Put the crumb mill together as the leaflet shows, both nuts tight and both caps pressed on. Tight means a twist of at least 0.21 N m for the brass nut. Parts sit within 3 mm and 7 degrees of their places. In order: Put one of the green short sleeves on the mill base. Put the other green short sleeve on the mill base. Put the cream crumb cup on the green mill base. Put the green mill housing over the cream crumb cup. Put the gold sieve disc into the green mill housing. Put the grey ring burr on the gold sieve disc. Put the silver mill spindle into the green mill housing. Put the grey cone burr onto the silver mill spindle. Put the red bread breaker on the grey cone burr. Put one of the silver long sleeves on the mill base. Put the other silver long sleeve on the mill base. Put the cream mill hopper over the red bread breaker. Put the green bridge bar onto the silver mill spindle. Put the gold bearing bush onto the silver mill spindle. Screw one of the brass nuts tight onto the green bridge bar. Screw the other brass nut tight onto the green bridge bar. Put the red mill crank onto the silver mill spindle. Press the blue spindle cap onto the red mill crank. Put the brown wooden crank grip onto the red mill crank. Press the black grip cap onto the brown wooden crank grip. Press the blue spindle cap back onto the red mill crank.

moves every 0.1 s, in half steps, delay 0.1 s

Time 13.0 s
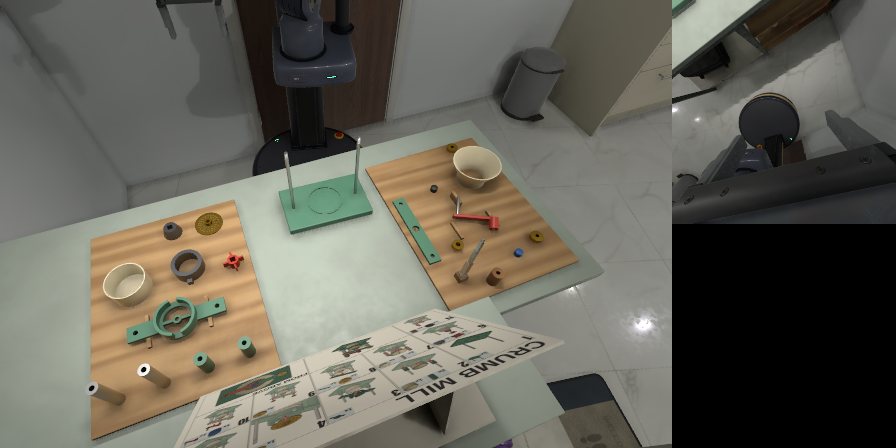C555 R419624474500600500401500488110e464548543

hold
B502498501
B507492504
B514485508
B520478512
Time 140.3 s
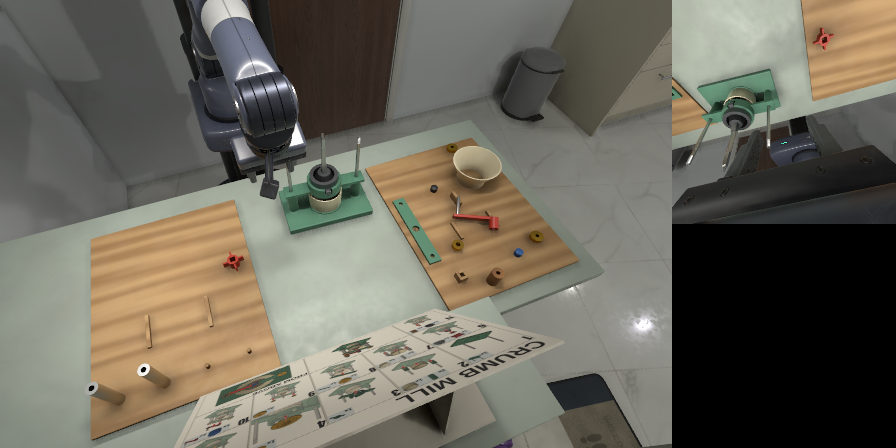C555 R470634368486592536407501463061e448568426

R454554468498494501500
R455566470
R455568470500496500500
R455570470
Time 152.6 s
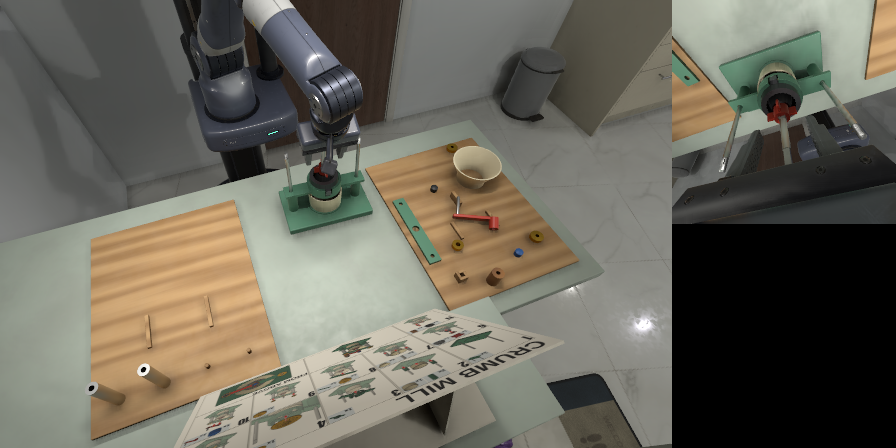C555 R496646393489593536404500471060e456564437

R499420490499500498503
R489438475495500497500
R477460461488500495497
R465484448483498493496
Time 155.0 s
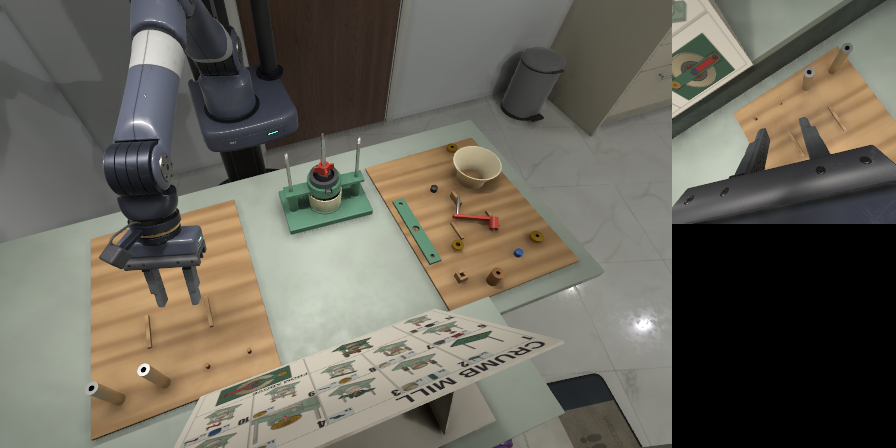C555 R434650306503588453400500494043e428575415

R440526430480510499500
R453530440484508500500
R469532452489506499497
R485532468493502501507
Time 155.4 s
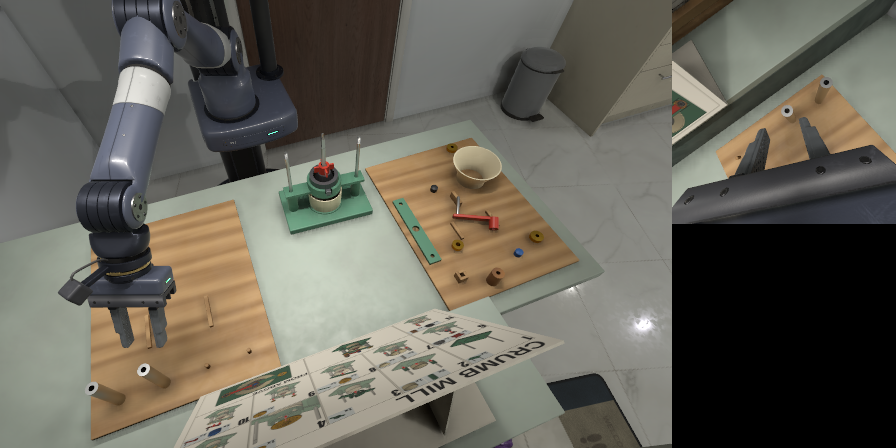C555 R424656294500583444400500500043e425582408

R496532480
R501530486
R501530486
R501532486
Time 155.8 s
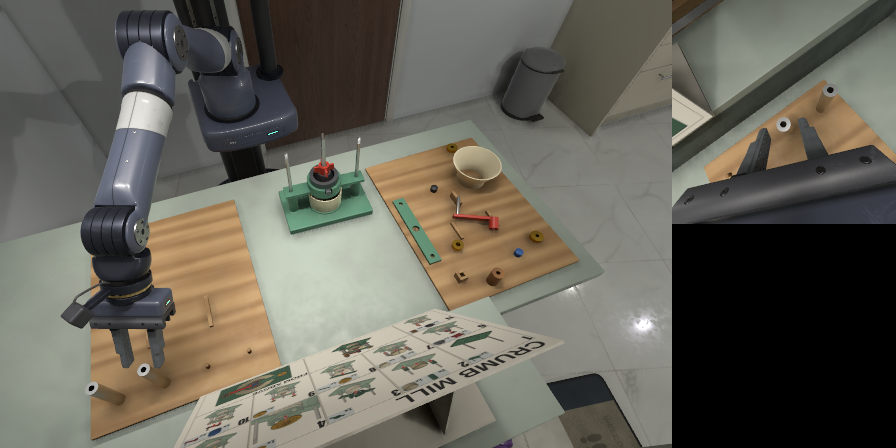C555 R423664289499582443400500501040e424589404

R501532486
R498528486499500498503
R498524489
R498516491500500500497
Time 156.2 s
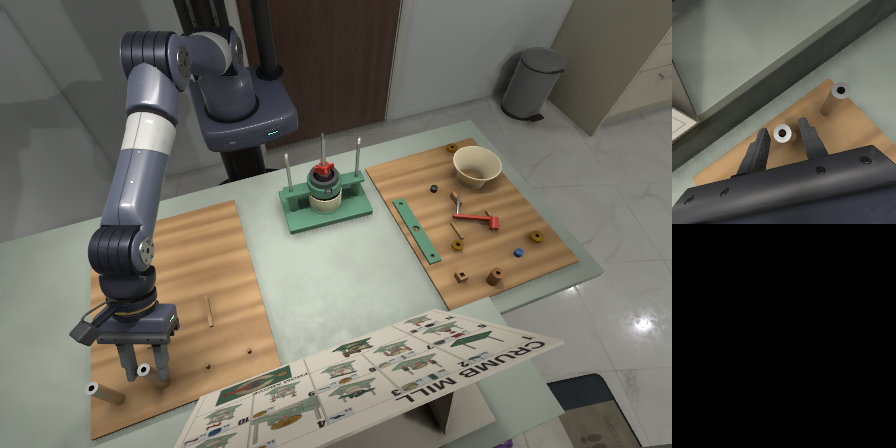C555 R423671285500582443400500501043e424596400

hold
R498502501
R500500503
hold
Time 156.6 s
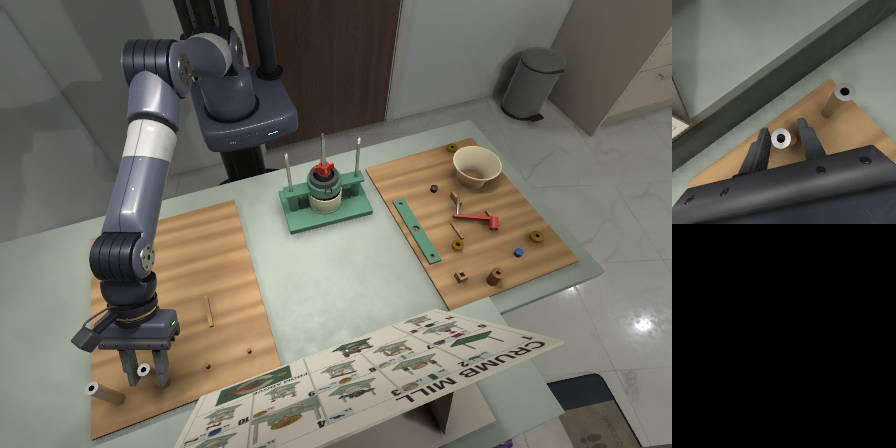C555 R423672284500582443400500501038e424598398

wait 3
R498498501500500500493
hold
hold
R500498503500502500493
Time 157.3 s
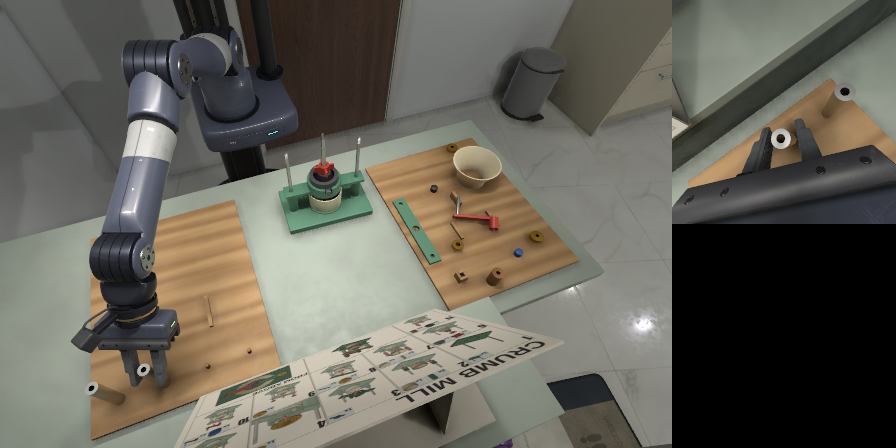C555 R423672284500582443400500501031e424599398

hold
R501498502500500500493
hold
R500498503500500500493
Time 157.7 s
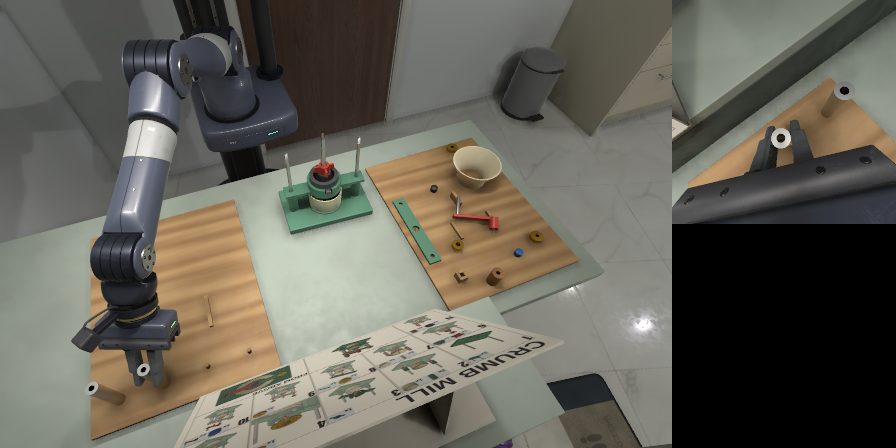C555 R423672284499582443400500501018e424599398

hold
hold
R498498501499500498504
hold
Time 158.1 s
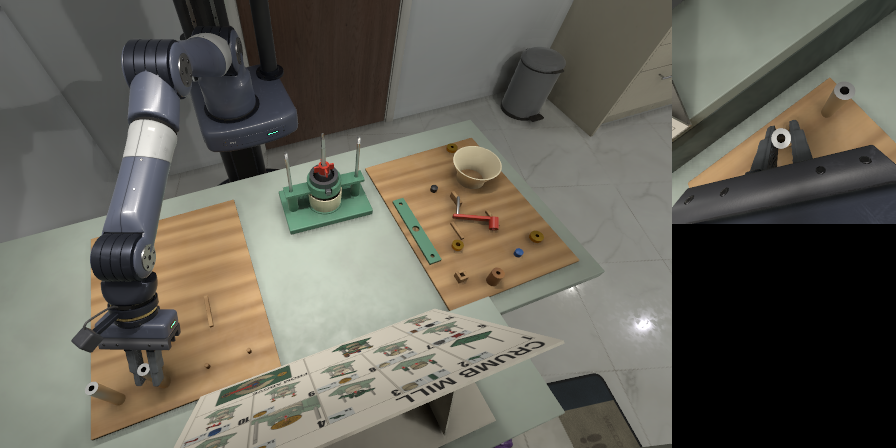C555 R423672284499582443400500501018e424599398

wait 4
R501494502
R501490502
R500478503
R502466506
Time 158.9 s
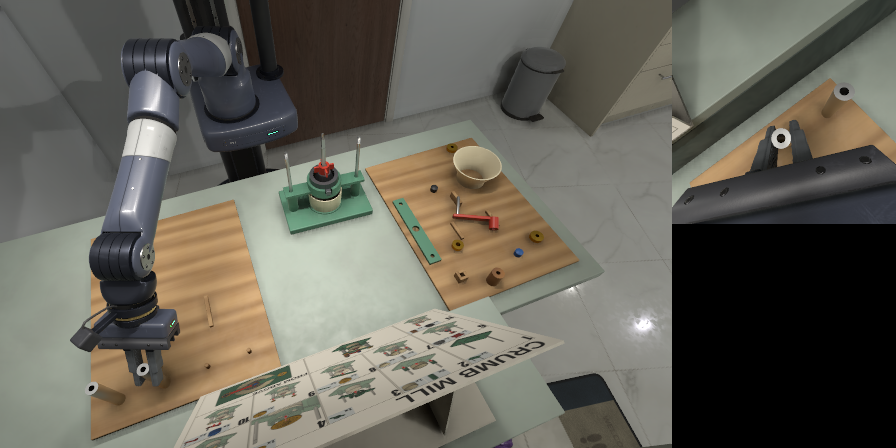C555 R423672284500582443400501501018e424598399

R510456512500498500500
R520452520
R536452538500498500500
R553454555500496500500
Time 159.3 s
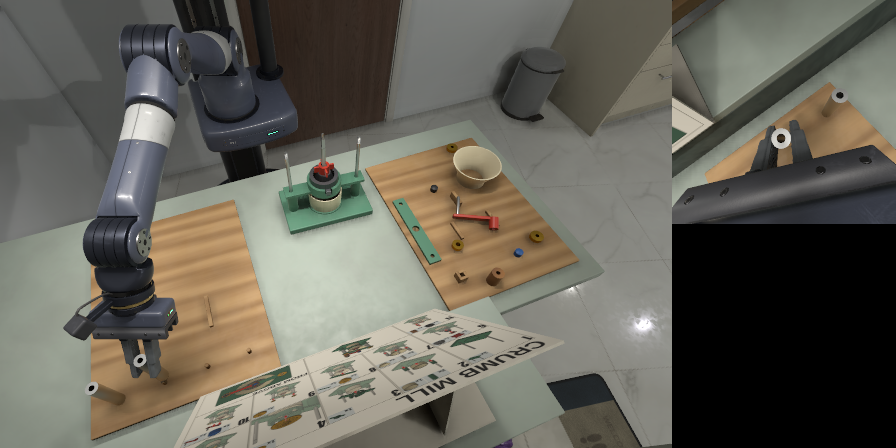C555 R426662287500582443400501500018e426589404

R563452564500496500500
R568454566501494502500
R565454566501494502500
R563454564500494500500
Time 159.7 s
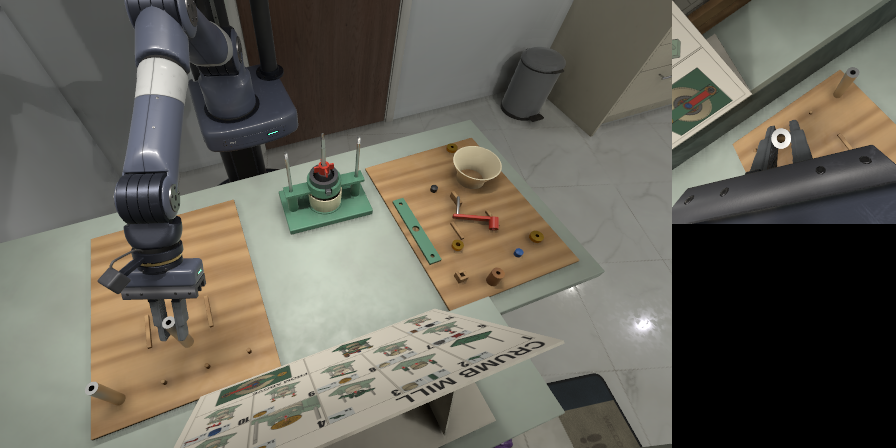C555 R440652301502582443400500496018e432574416

R565454566500494500500
R565456566502494499500
R563456564502492499500
R563456567500492500500
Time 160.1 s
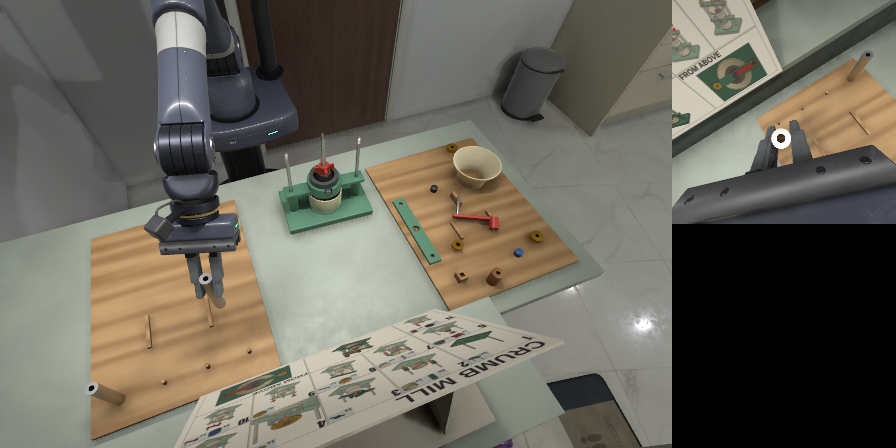C555 R455642315505582443400500492018e436564428

R563456567500492500500
R563456564502490499500
R563456564502490499500
R565454566500490500500
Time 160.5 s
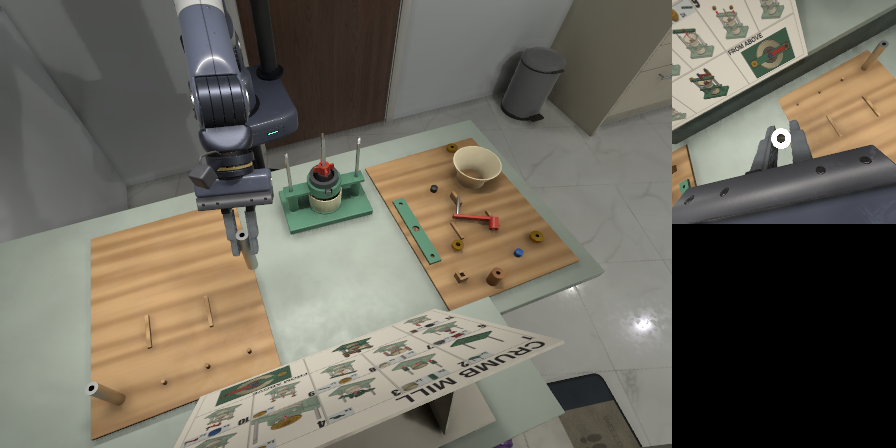C555 R469633329509582443401500485018e439557440

R566450564500490500500
R565450563500490500500
R563452564500488500500
R560456567502490499500
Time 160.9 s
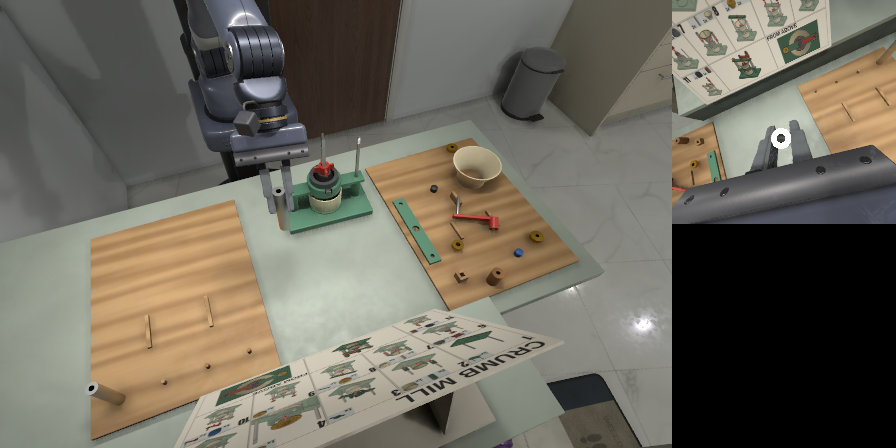C555 R482624342512582444402500478018e440553449

R557466569502492499500
R552478572
R545490577500500500500
R542498580
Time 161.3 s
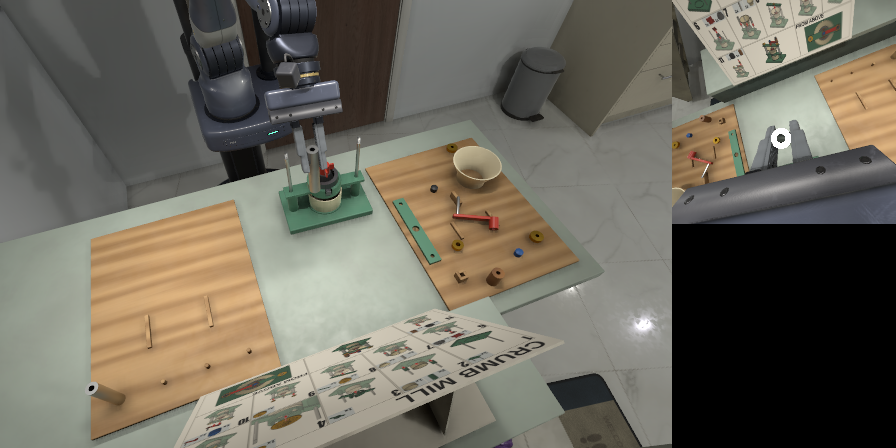C555 R495616357516582445404500473018e440550458

R541500581501502502500
R541500581
R541500581502502499500
R541500581
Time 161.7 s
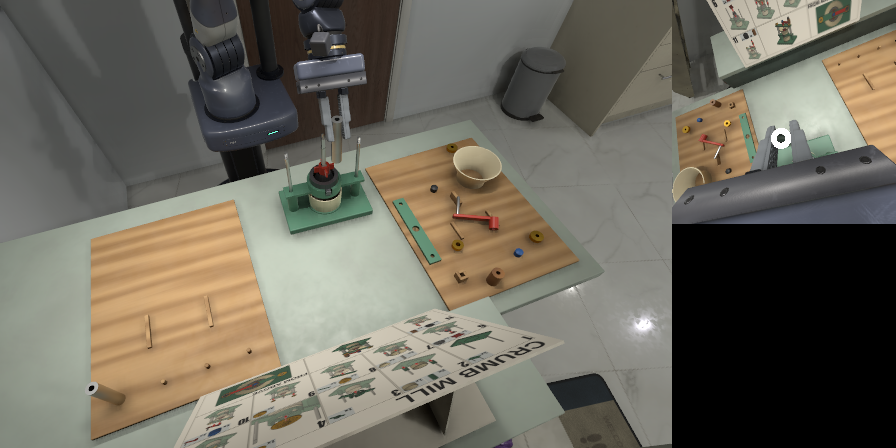C555 R505616375514582444403499474018e439548466

R540500579
R536502572
R527508553
R516514534
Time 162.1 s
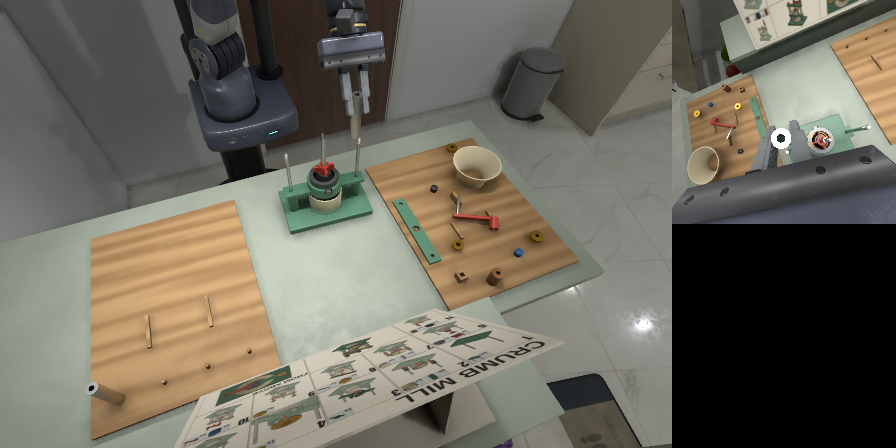C555 R514617392514582444403500475018e438547472

R506518516
R500518506
R497512500
R497506500
